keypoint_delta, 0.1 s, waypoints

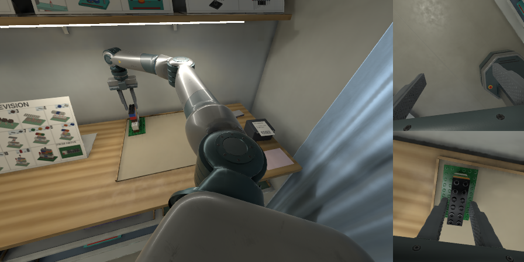R -368 437 700, 0 100 0, 96 1 29, 42. L -567 154 -418, 0 100 0, 30 0 95, 128. Base. Head -72 41. Camera 579, 0 66 75, 100 0 0

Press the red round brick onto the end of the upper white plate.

R618493464505500501496499498 L501500500500499500500499500 B500500500 E501500
